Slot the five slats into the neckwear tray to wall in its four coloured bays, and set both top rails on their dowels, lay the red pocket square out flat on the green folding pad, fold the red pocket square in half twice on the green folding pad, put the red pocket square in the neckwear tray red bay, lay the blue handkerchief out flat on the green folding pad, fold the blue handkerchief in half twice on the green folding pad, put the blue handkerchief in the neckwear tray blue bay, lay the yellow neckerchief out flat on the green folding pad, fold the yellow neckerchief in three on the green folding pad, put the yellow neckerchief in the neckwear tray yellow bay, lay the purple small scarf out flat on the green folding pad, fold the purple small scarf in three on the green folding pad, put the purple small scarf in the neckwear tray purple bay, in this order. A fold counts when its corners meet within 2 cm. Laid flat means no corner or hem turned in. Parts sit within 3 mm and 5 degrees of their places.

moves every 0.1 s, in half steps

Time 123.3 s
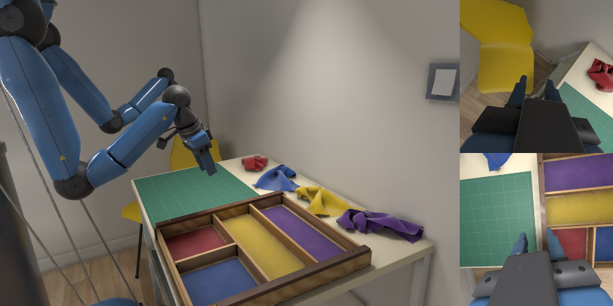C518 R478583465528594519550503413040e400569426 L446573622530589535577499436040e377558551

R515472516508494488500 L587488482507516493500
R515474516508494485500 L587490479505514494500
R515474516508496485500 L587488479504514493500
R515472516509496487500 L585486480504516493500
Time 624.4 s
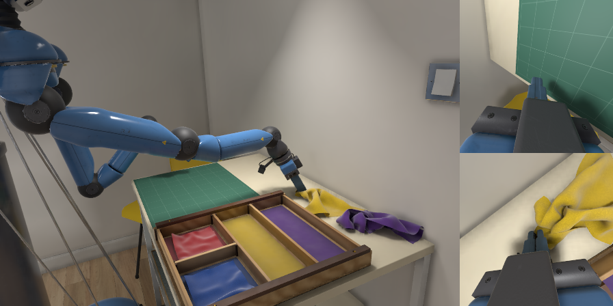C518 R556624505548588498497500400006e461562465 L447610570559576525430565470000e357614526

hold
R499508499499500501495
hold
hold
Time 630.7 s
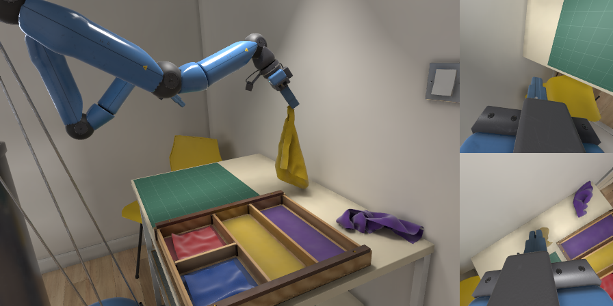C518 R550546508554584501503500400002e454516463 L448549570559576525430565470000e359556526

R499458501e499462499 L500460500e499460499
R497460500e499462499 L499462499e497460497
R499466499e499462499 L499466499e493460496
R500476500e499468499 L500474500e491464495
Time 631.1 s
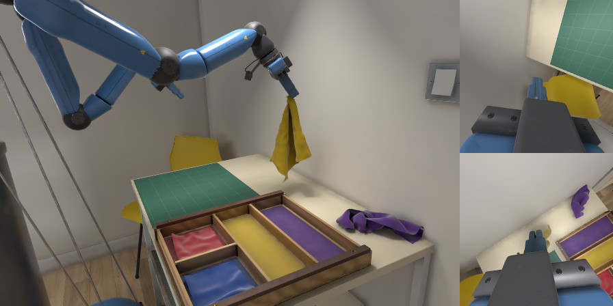C518 R550538508554584501503500400002e453507463 L448541570559576525430564470000e358547526

R500484500 L500484500
hold
hold
hold
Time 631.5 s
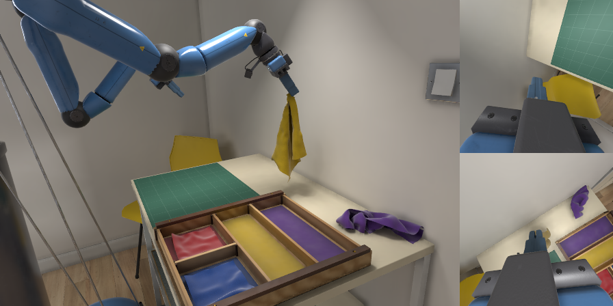C518 R550537508554584501503500400002e453505463 L448540570559577525430564470000e358545526

hold
hold
hold
hold
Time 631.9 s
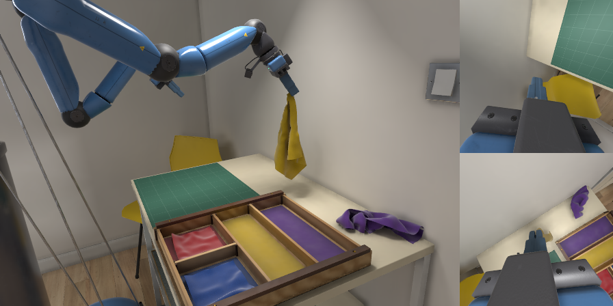C518 R550537508554584501503500400002e454505463 L448540570559576525430564470000e358545526

L500498500
hold
hold
hold
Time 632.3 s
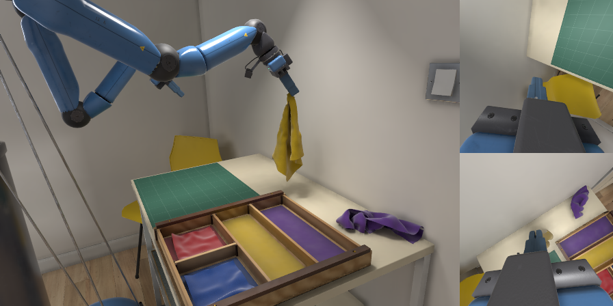C518 R550537508554584501503500400002e453505463 L448540570559576525430564470000e358545526

hold
hold
hold
hold
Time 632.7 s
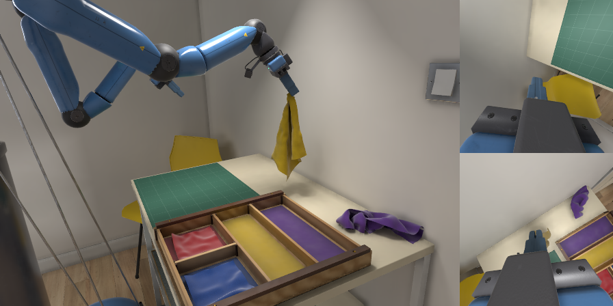C518 R550537508554584501503500400002e453505463 L448540570559576525430564470000e358545526

hold
hold
hold
hold
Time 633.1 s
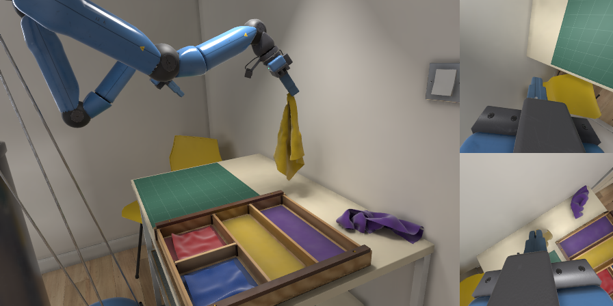C518 R550537508554584501503500400002e454505463 L448540570559576525430564470000e358545526

hold
hold
hold
hold
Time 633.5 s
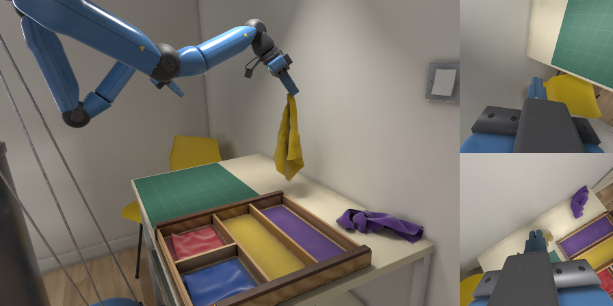C518 R550537508554584501503500400002e454505463 L448540570559576525430564470000e358545526

hold
hold
hold
hold
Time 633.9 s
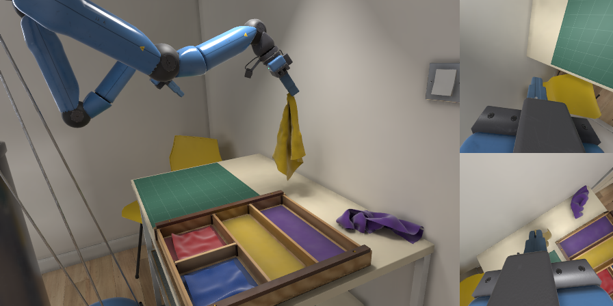C518 R550537508554584501503500400002e454505463 L448540570559576525430564470000e358545526

hold
hold
hold
hold
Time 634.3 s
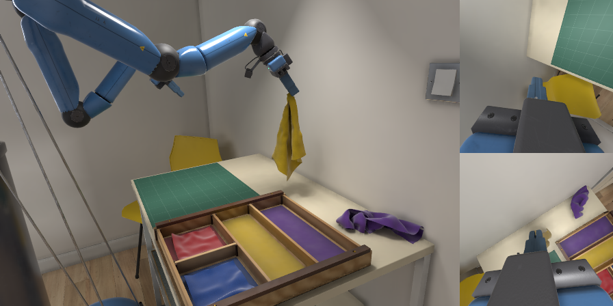C518 R550537508554584501503500400002e454505463 L448540570559576525430564470000e358545526

hold
hold
hold
hold
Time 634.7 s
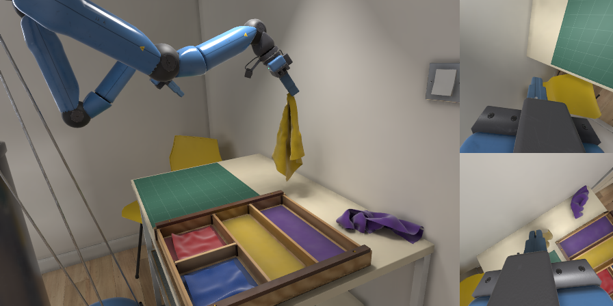C518 R550537508554584501503500400002e454505463 L448540570559576525430564470000e358545526

hold
hold
hold
hold
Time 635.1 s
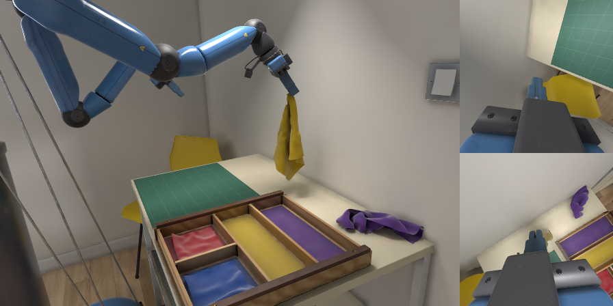C518 R550537508554584501503500400002e454505463 L448540570559576525430564470000e358545526

hold
hold
hold
hold
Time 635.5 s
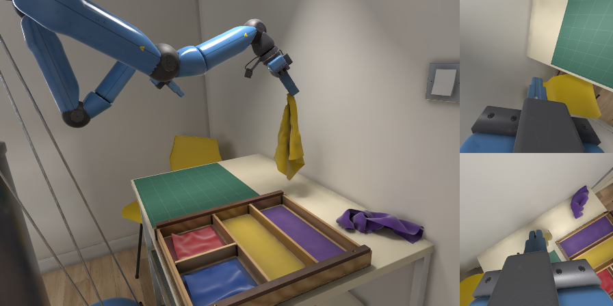C518 R550537508554584501503500400002e454505463 L448540570559576525430564470000e358545526

hold
hold
hold
hold
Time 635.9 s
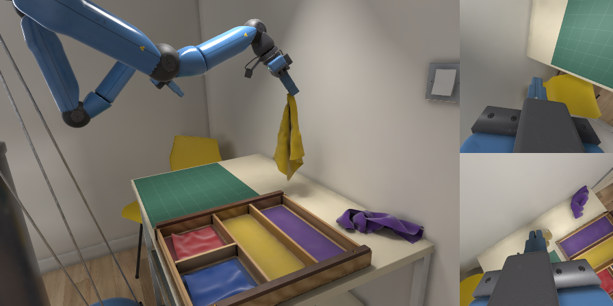C518 R550537508554584501503500400002e454505463 L448540570559576525430564470000e358545526

hold
hold
hold
hold
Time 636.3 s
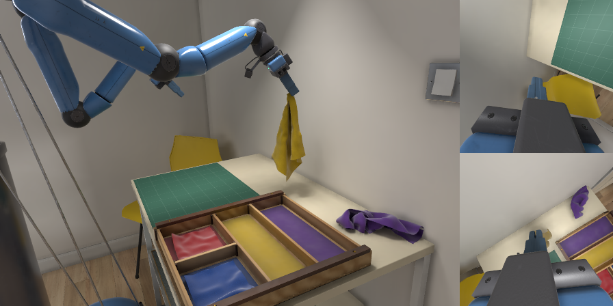C518 R550537508554584501503500400002e454505463 L448540570559576525430564470000e358545526

hold
hold
hold
hold
hold
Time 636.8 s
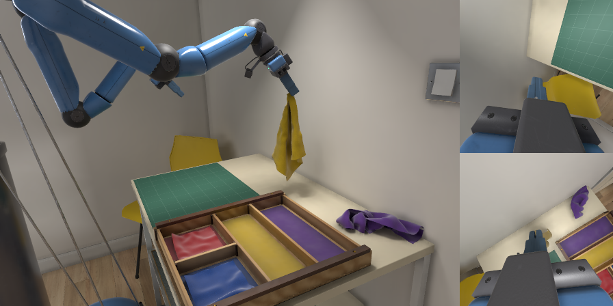C518 R550537508554584501503500400002e454505463 L448540570559576525430564470000e358545526

hold
hold
hold
hold
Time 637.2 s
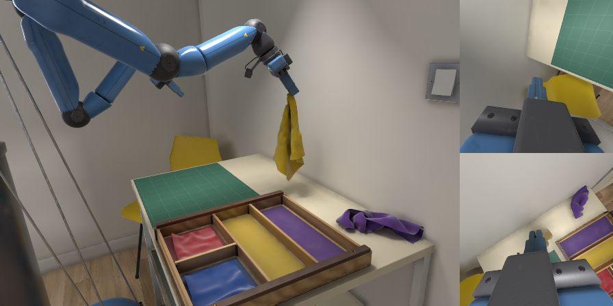C518 R550537508554584501503500400002e454505463 L448540570559576525430564470000e358545526

hold
hold
hold
hold
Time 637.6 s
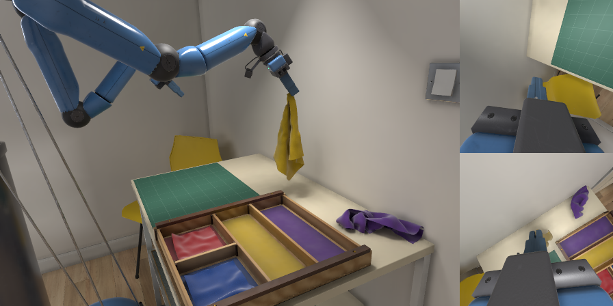C518 R550537508554584501503500400002e454505463 L448540570559576525430564470000e358545526

hold
hold
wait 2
R493498502504502501500
R483498506507506501500
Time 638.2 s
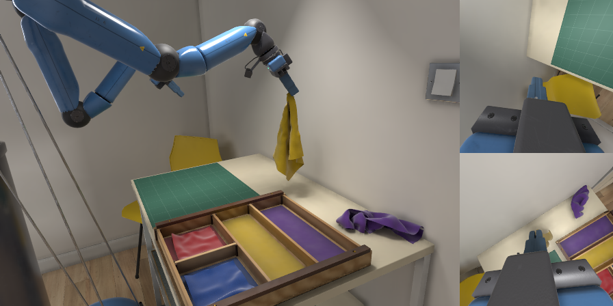C518 R550537508554584502502501400002e453505463 L448540570559576525430564470000e358545526

R474498511511510502500
R467496513516512503500
R462496515517514502500
R460498515519514503500
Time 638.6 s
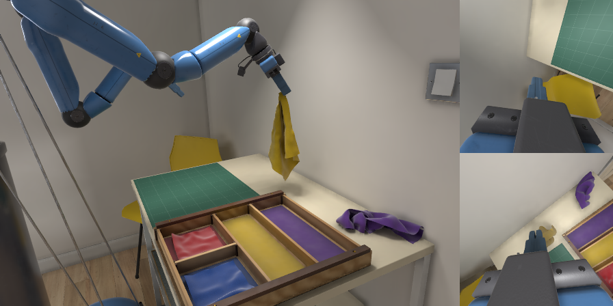C518 R543536511553585506493512401002e449510463 L448540570559576525430564470000e358545526

R461498516520514502500
R461498516519516503500
R461498516520516505500
R461496516520514505500
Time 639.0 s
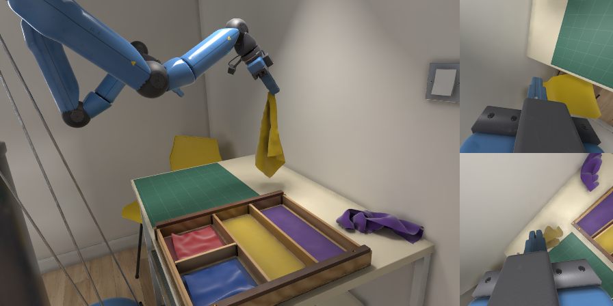C518 R534536514552584513481526405002e444516462 L448540570559576525430564470000e358545526

R460498512519514503500
R459500509517516505500
R459500506517516508500
R458500502517516508500
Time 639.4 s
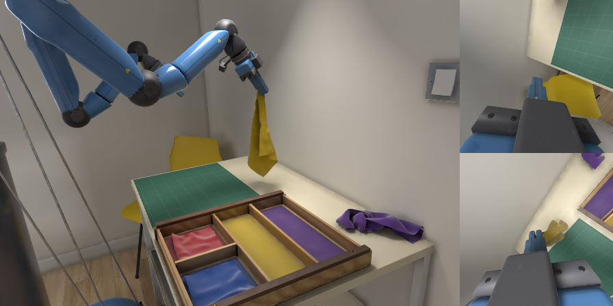C518 R525535516551584519469538413002e439521460 L448540570559576525430564470000e358545526

R457502499517518508500
R457502499517518508500
R457502499515516508500
R457504499515516508500
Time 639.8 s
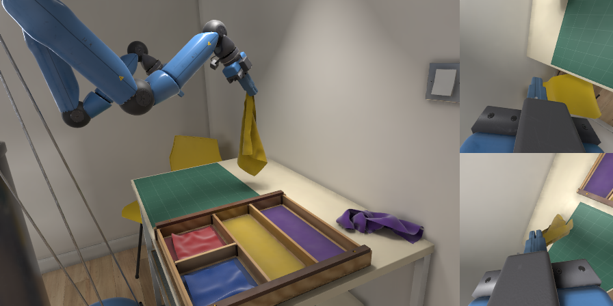C518 R517536516549584523457546422002e434526458 L448540570559576525430564470000e358545526

R459504501516516509500
R459504501516516509500
R459502501517518508500
R457502499517518508500
